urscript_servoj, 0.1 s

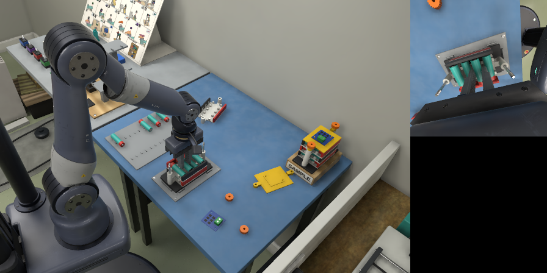R joints -4 19 110 0 51 81, 394 27 66, 0 0 -100, -97 -24 0, 17. Torso joints 520. Base. Camera 72 -612 878, 38 61 -70, 87 -49 4
servoj([-0.0774, 0.3346, 1.9121, 0.0020, 0.8938, 1.4061])
rq_move(216)
set_torso([0.520])
set_base([0.000, 0.000, 0.0000])

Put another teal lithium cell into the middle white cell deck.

servoj([-0.0796, 0.3347, 1.9138, 0.0015, 0.8927, 1.3999])
rq_move(181)
set_base([0.000, 0.000, 0.0001])
